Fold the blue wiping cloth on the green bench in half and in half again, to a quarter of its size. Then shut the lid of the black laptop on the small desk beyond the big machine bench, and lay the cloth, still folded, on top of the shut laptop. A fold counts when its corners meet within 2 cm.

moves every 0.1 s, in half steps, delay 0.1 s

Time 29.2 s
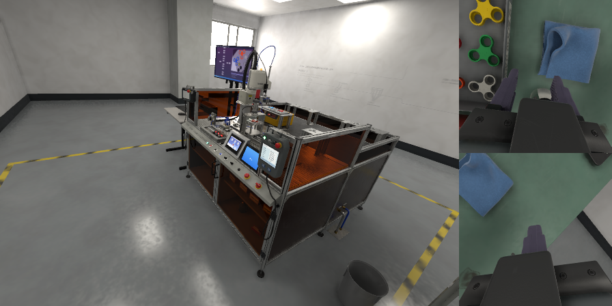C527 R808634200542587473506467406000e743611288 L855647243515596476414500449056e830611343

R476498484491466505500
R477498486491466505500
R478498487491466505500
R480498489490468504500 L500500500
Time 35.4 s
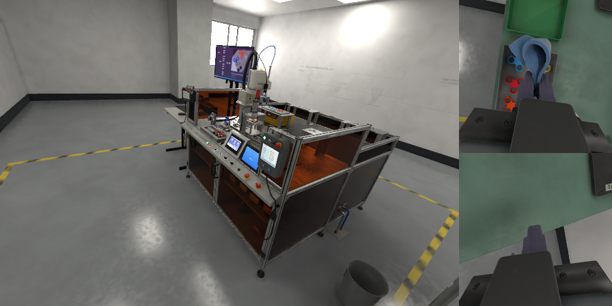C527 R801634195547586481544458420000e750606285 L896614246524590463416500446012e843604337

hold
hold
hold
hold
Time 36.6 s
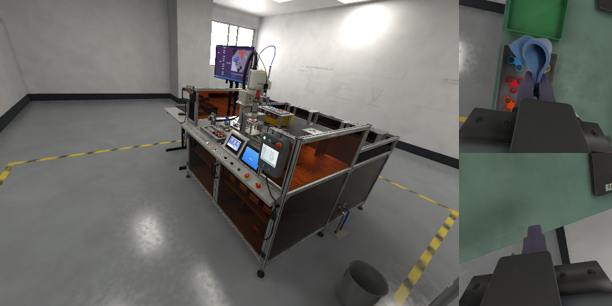C527 R801634195547586481544458420000e750606285 L896614246524590463416500446012e843604337

R500492500e502492499 L500492500e499492498
R500478500e502478499 L500478500e499478498
R502464499e500464500 L502464499e500464500
R502454499e503456500 L502454499e502456499
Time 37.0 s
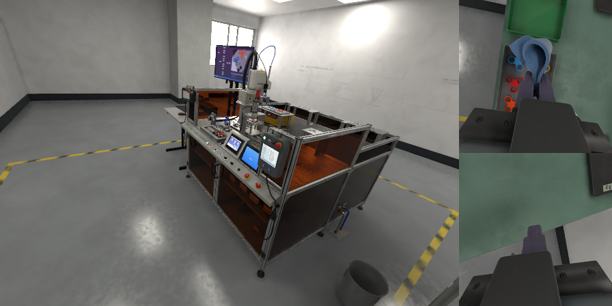C527 R801629195547586481544458420000e750602285 L896609246524590463416500446012e842600337

R500448500e506454500 L500448500e503456497
R500452500e506456500 L501450502e502458499
R500458500e502458499 L500458500e500460500
R498462501e500460500 L500462500e501460502
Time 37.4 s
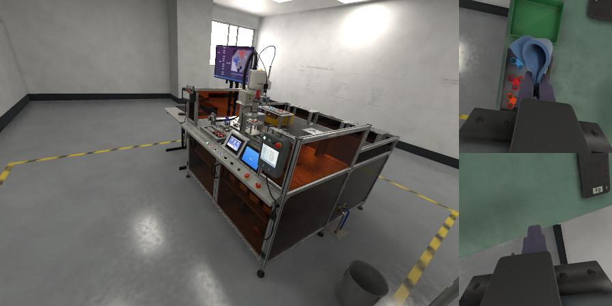C527 R801618195547586481544458420000e751592285 L896599246524590463416500446012e843590336

R500462500e500460500 L500460500e501460502
R500462500e500460500 L501460502e501460502
R500460500e500460500 L500462500e501460502
R500460500e500460500 L500462500e501460502
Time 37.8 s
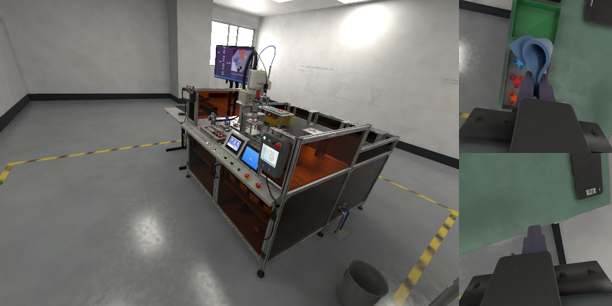C527 R801609195547586481544458420000e751584285 L896589246524590463416500446012e843581336

R500468500e496462501 L500468500e500462503
R500482500e492472499 L500480500e500472506
Le500488506
hold
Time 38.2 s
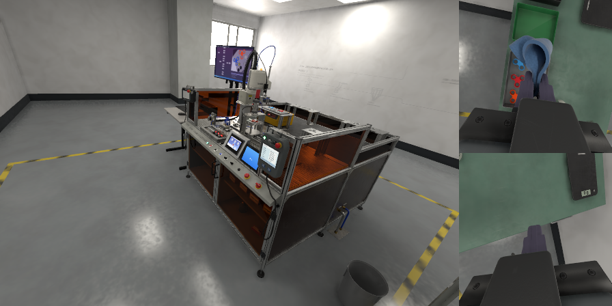C527 R801605195547586481544458420000e750578285 L896586246524590463416500446012e842575337

hold
hold
hold
hold
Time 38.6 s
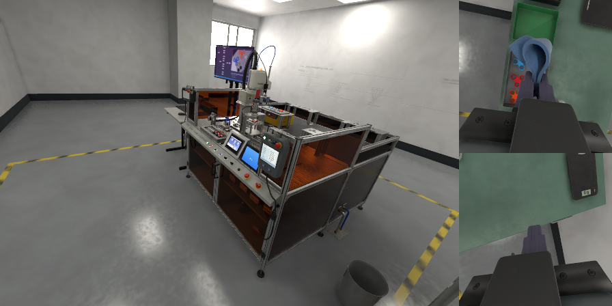C527 R801605195547586481544458420000e750578284 L896585246524590463416500446012e842575337

B499499500
B497497499
L500500500 B495495497
B493492496
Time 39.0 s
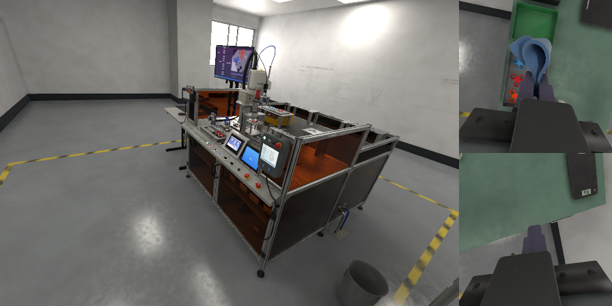C527 R799605195547586480544458420000e748578285 L894585246524590463416500446012e841575337

B491489495
B488487494
B486485493
B484482492
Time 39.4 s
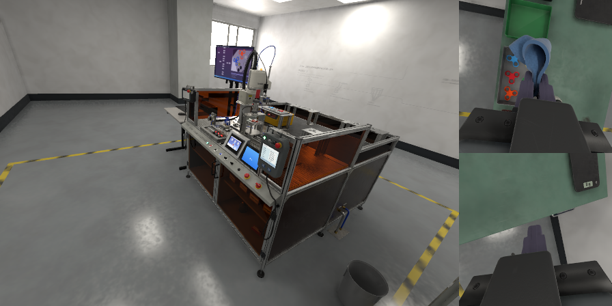C527 R788605196546586480542458419000e740578286 L885585245523590463415500448012e833575337

B482479491
B480477490
B478475488
B475473487
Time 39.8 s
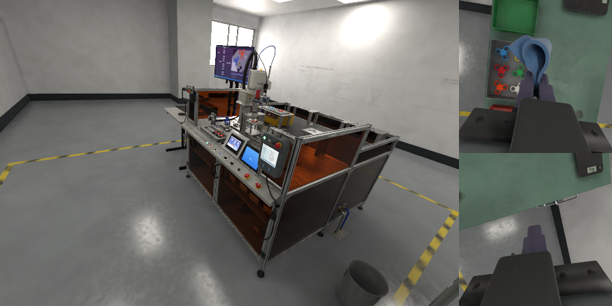C527 R770605197546586478540458418000e724578289 L868585243522590462413500450012e819575336

B473470487
R498500501 B472468486
B470466484
B468464483
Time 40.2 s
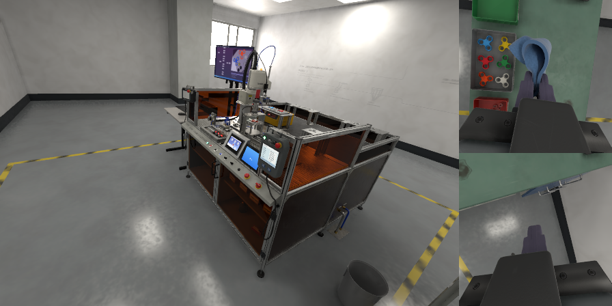C527 R745605199545586476536458417000e703578293 L845585241521590461411501454012e800575337

B466462483
B464461482
B462459481
B461457480
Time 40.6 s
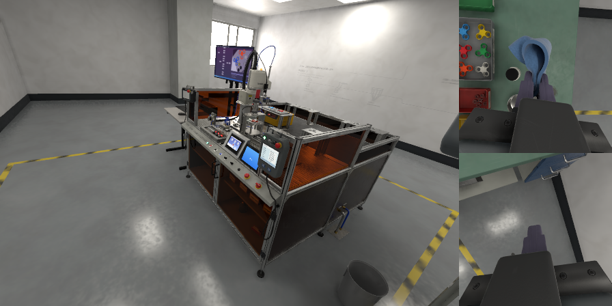C527 R709605205543586473531458414000e676578301 L811585241518590460409501459012e776575339

B460455480
B459454479
L500500500500502500500 B457453478
B456452478
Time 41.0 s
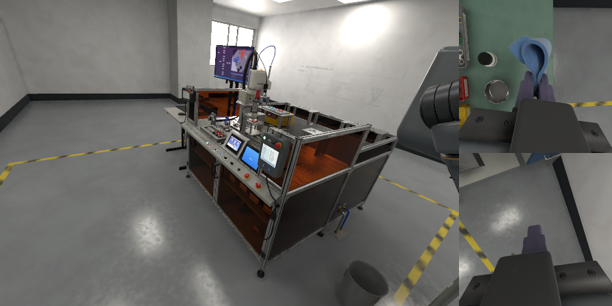C527 R676605212542586471526458413000e646578311 L780585241516590459406501465012e748575342

B455450477
B453449476
B452448476
B452447476
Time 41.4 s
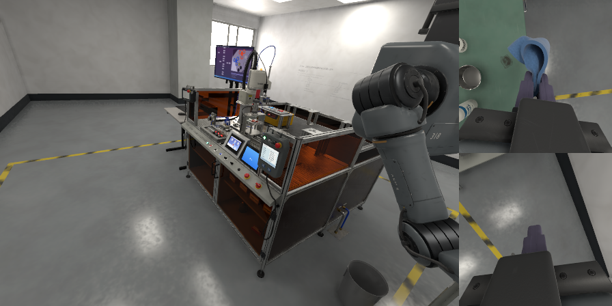C527 R631605226539586468518458411000e613578324 L737586247512590458404501473012e717575348

B452447476
B451446475
B450445475
B449445474
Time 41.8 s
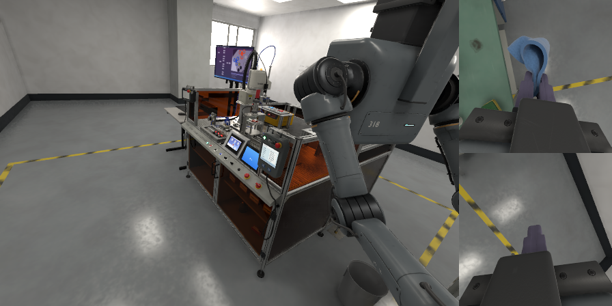C527 R589605242536586465512458410000e579578341 L697586254509590457402501480012e684575357

B449445474
B449444474
B449444475
B449444475
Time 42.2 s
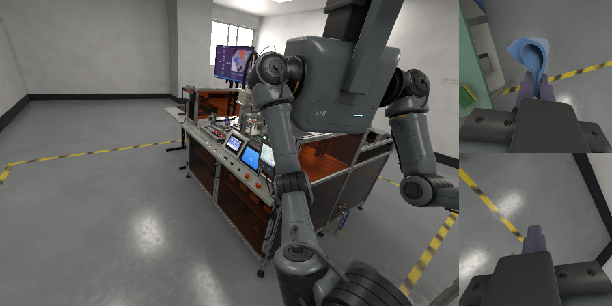C527 R553605259534586462505458409000e546578362 L661585264506590457401501487012e652575369

L501500502 B449445474
B450445474
B450445474
B450445475
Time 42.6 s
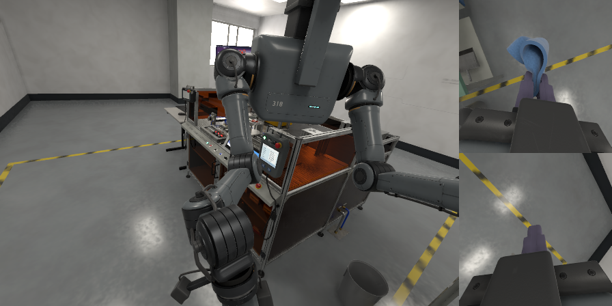C527 R513605281531586460498458409000e514578384 L621585278503590456400501495012e620575383

B451446475
B451447476
B452447476
B453448476
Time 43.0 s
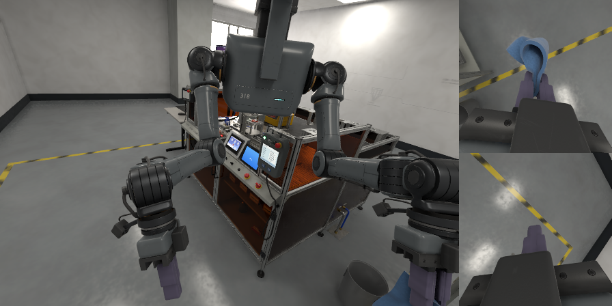C527 R472605309527586457490458410000e485578408 L580586297499590456400501503012e591575400

B454450477
B455451477
B456452478
B458453478
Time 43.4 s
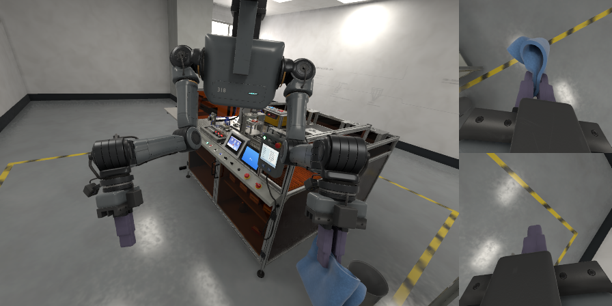C527 R444605331525586456485458410000e460578433 L551586312496590456400501510012e566575417

B459454479
B460456480
B462458481
B464459481
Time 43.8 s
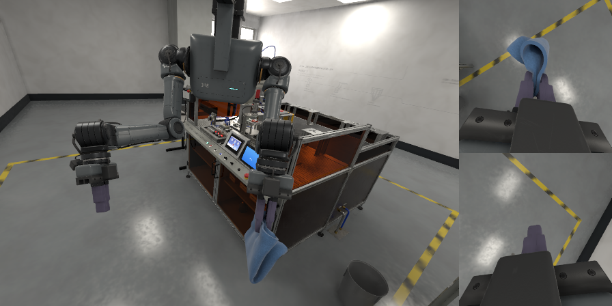C527 R417605356522586454479458411000e440578456 L522586330494590457401501516012e544575433

B465461482
B466463483
B468465484
B471467485
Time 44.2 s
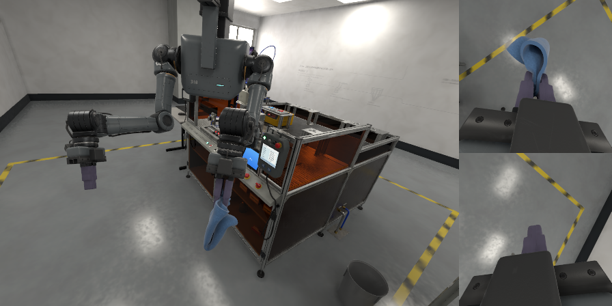C527 R396605378519586453475458413000e423578476 L499586346491590457402501521012e526575448

B473469486
B474471487
B476473488
B478476489
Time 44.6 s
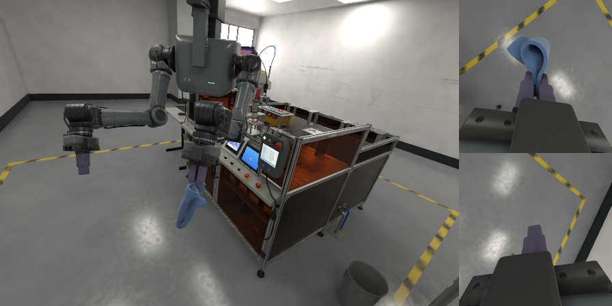C527 R380605395517586453471458414000e411578493 L482586359490590457403501525012e513575460

B480478490
B483480491
B485483492
B487485493
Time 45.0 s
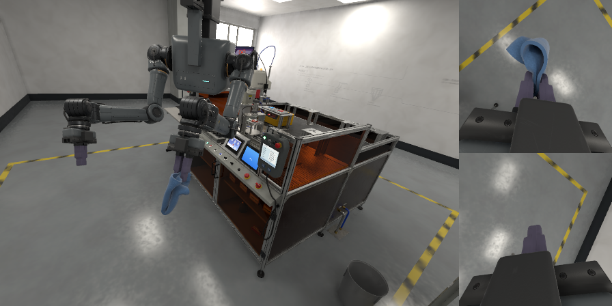C527 R369605408516586452469458415000e404578504 L470586369488590458404501528012e504575469

B489488494
B492490496
B494493497
B496495498
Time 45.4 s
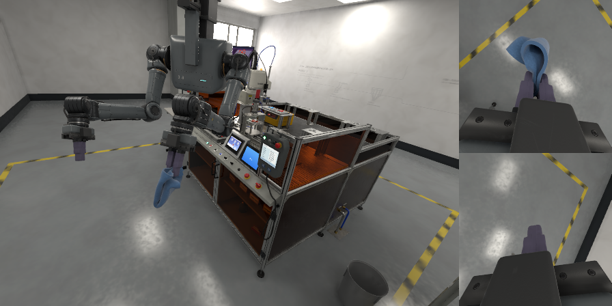C527 R364605414515586452467458415000e400578510 L464586374488590458404501529012e500575473

hold
B499498498
B500496496
B500492493
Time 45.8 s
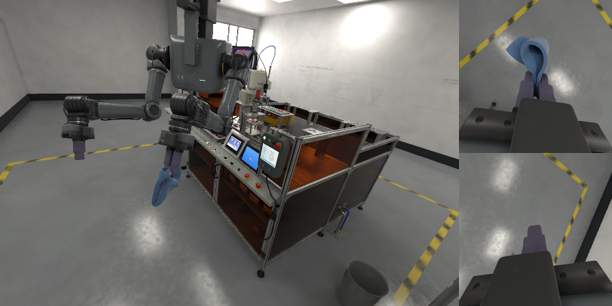C527 R362605415515586452467458415000e398578511 L463585374487590458405501530012e498575474

B499489490
B498485486
B498481483
B498477480
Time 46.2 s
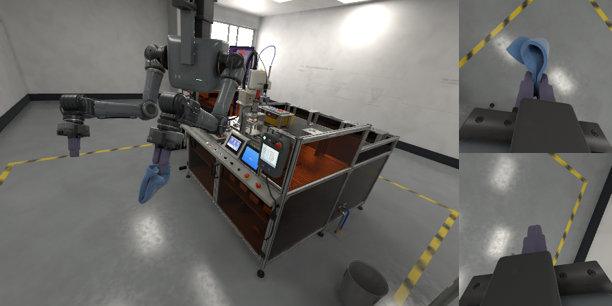C527 R351605422513586451463458417000e391578516 L449585377486590459406501534012e489575475

B498474477
B498471473
B498468470
B497465468
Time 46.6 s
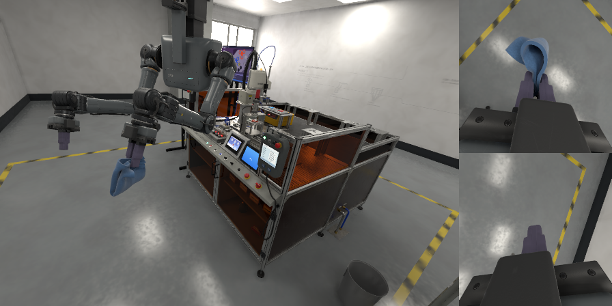C527 R329605436509586450457458420000e376578527 L424585383483590460409501541012e471575478

B496462465
B496459462
B496456459
B496453457
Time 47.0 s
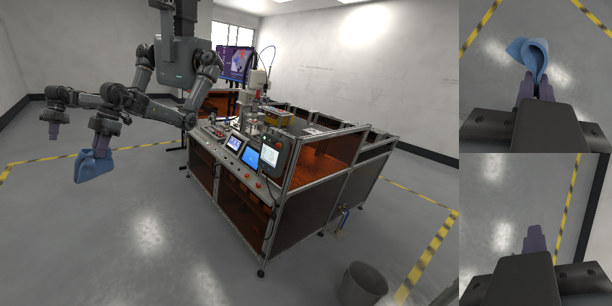C527 R300605459503586449448458426000e358578544 L388585396478590462414501551012e446575484

B495450454
B495447452
B494445450
B494443447
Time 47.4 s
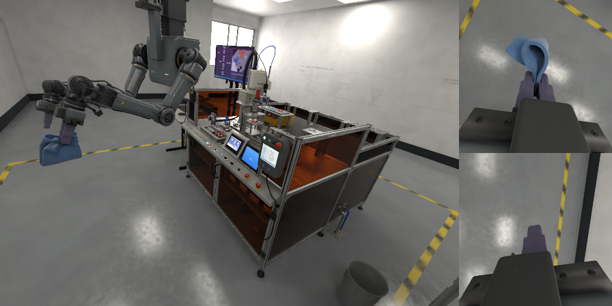C527 R267605493496586449438458434000e336578569 L344585418473590466423501563012e415575496

B494441445
B493438443
B493436442
L500500503501502502500 B493435440
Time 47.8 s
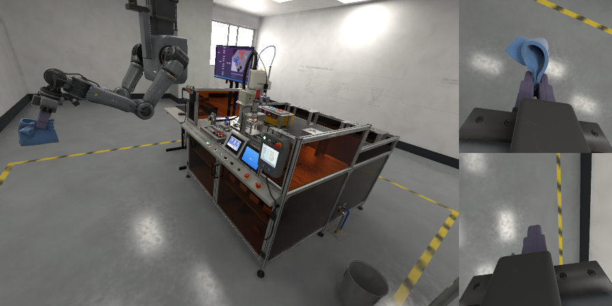C527 R231605546486586451426458447000e316578601 L292585456467590472437501577012e381575517

B492433438
B492432437
B492430436
B492429434
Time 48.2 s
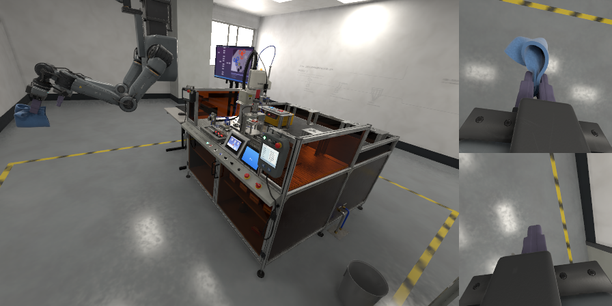C527 R209605596478586454418458461000e301578641 L254585498462590478451500587012e348575546

B492427433
B491427433
B491426432
B491426431
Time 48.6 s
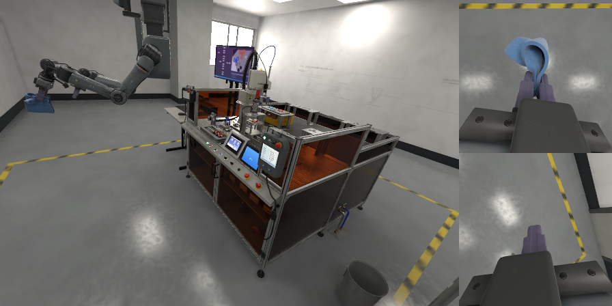C527 R194605661469586460412458479000e294578686 L218585556458590487470500595012e320575584

B491425431
B491425431
B491425431
B491426431
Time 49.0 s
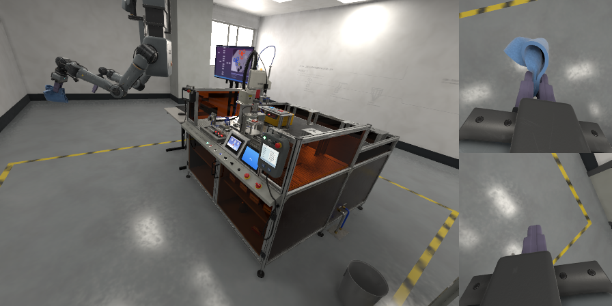C527 R194605738460586468409458500000e296578733 L192585630456590497493500600012e300575627

B491426432
B491426432
B491426432
B492427433
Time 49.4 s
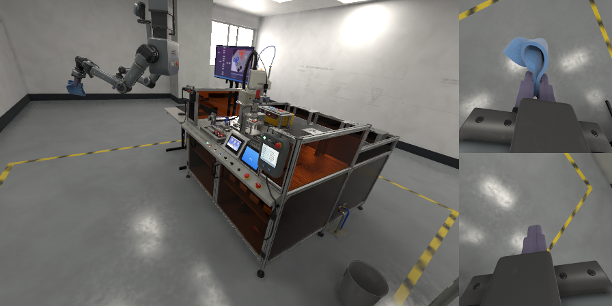C527 R207605796455586476411458517000e308578778 L185585690457590505512500599012e290575674

B492429434
B492430435
B492430436
B492432437
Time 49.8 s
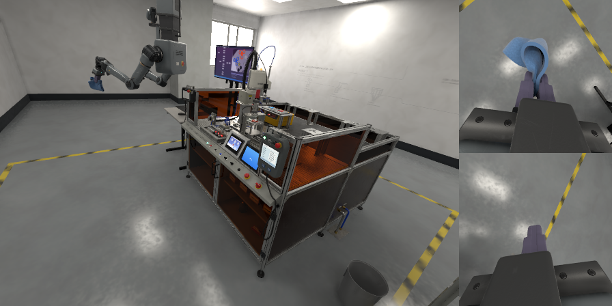C527 R232605856451586486416458534000e328578818 L190585756458590514531500595012e289575719

B492434439
B493436441
B494437443
B494439444
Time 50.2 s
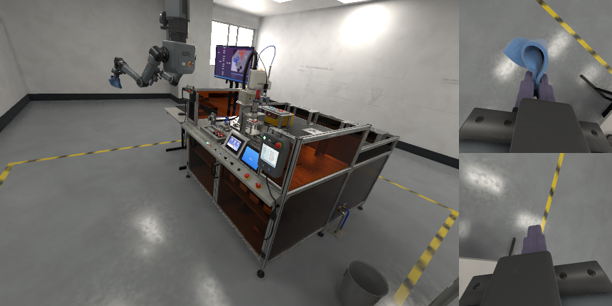C527 R266605905450586495424458549000e353578850 L206585814462590521548500588012e297575760

B494442446
B494444448
B494446451
B495449453
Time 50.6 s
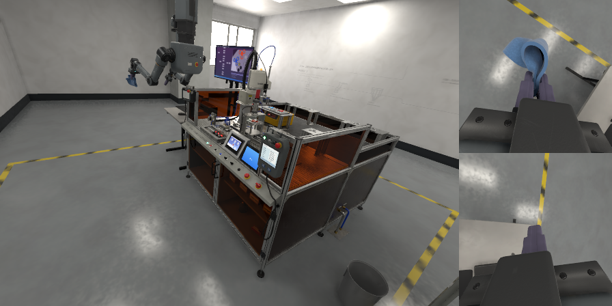C527 R302605942449586503432458561000e379578874 L228585862465590527561500579012e309575794

B495452455
B496454458
B496457461
B497460464
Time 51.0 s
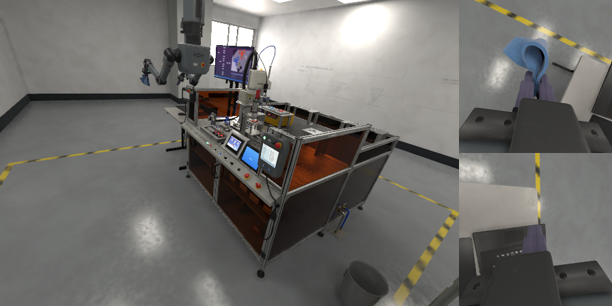C527 R335605968450586509441458569000e403578890 L252585898469590531571500570012e323575820

B495464466
L499500498 B494467469
B495470472
B497473476
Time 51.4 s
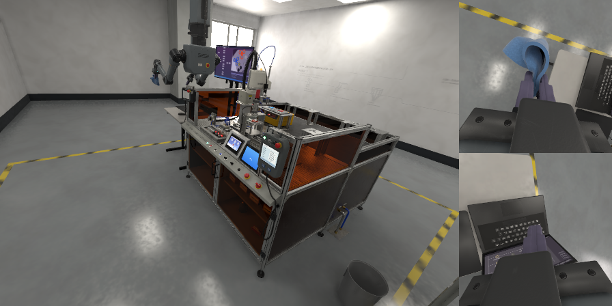C527 R365605984452586515449458575000e422578899 L275586924473590534578500562012e336575837

B498477479
B498480481
B498483484
B499487488
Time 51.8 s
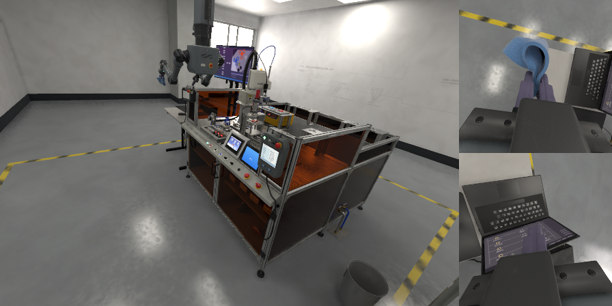C527 R380605991452586517452458577000e434578904 L287585935475590536581500558012e345575847

B500491491
B500494494
hold
hold
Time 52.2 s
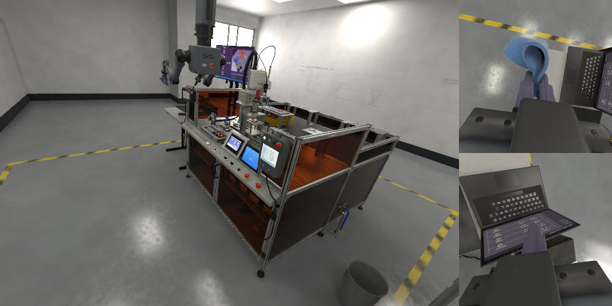C527 R385605994453586518454458578000e438578905 L291585940475590536582500557012e348575850

hold
hold
hold
hold
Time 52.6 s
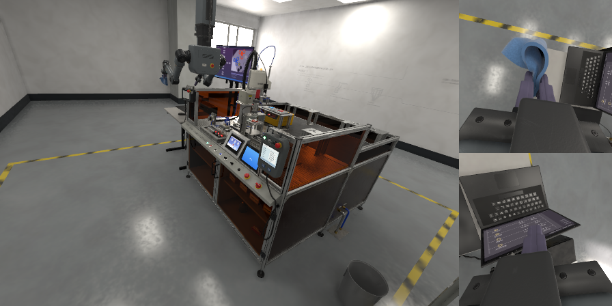C527 R385605993453586518454458578000e438578905 L291585939475590536582500557012e348575850

hold
hold
hold
hold
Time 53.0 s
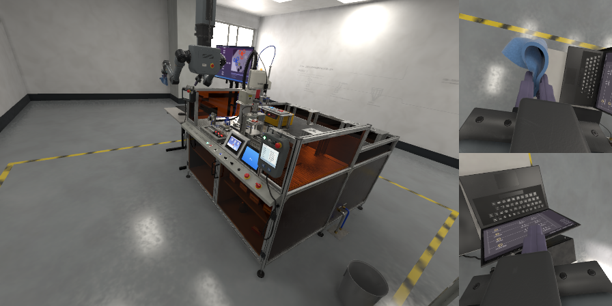C527 R385605993453586518454458578000e438578905 L291585939475590536582500557012e348575850

hold
hold
hold
hold
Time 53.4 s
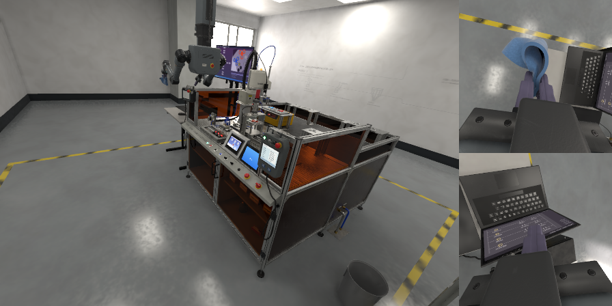C527 R385605993453586518454458578000e438578905 L291585939475590536582500557012e348575850

hold
hold
hold
hold
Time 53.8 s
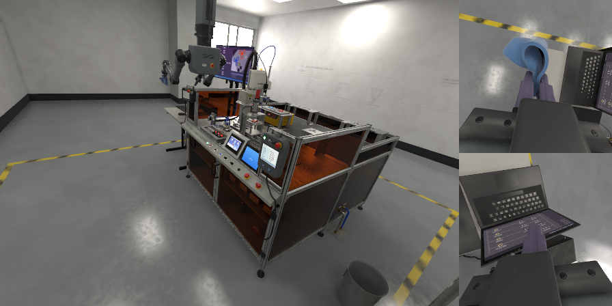C527 R385605993453586518454458578000e438578905 L291585939475590536582500557012e348575850

hold
hold
hold
hold
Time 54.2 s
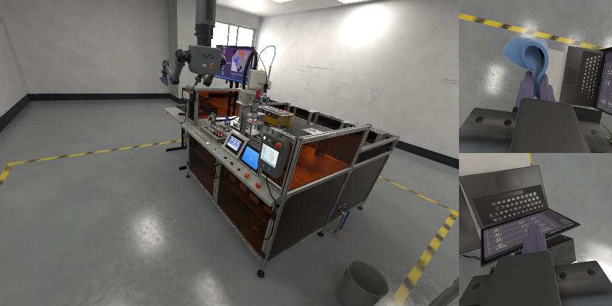C527 R385605993453586518454458578000e438578905 L291585939475590536582500557012e348575850

hold
hold
hold
hold
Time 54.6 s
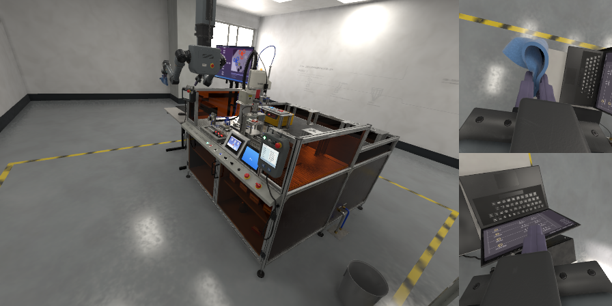C527 R385605993453586518454458578000e438578905 L291585939475590536582500557012e348575850

R500508500e500508500 L500508500e500508500
R500524500e500524500 L500524500e500524500
R502540499e500538500 L502540499e500538500
R500550500e503544500 L502548499e502544499
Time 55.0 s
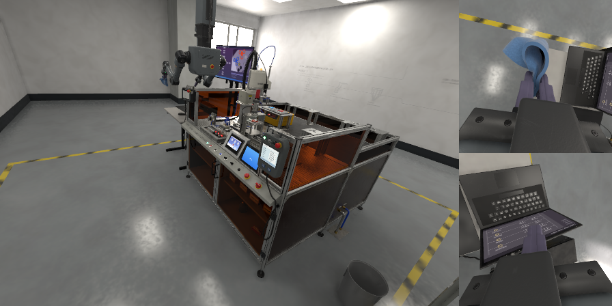C527 R385610993453586518454458578000e438583905 L291591939475590536582500557012e348580850

R500550500e506544500 L500550500e502544499
R500546500e503542500 L498546501e502542499
R500542500e502542499 L500542500e500542500
R500540500e500542500 L501540502e500542500
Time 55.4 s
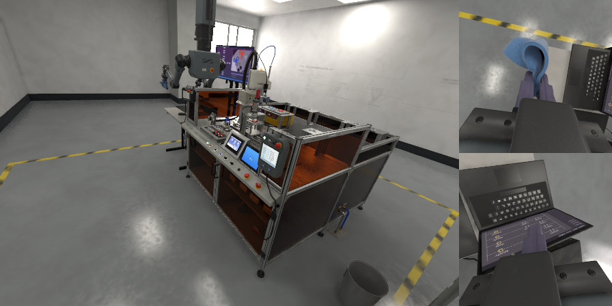C527 R385621993453586518454458578000e439592905 L291601939475590536582500557012e348589850

R500540500e498540501 L500540500e500542500
R500538500e497540500 L500538500e500540503
R500530500e493538498 L500532500e498538504
R499516498e492526499 L500518500e500526506
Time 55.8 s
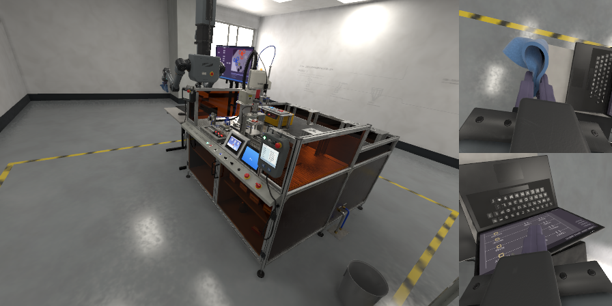C527 R385629993453586518454458578000e439601905 L291609939475590536582500557012e348598850

hold
R500500503
hold
hold
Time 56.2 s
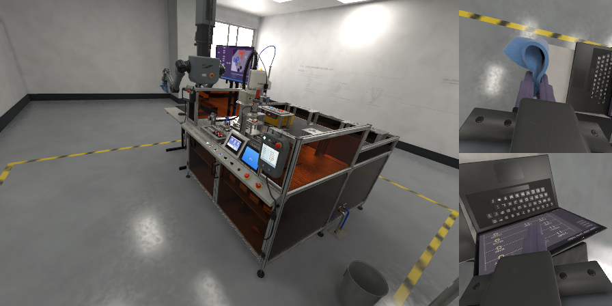C527 R385629993453586518454458578000e438602906 L291610939475590536582500557012e348600850

hold
hold
R541504504497514497500
R583506507495528494500
R602510507493534492500
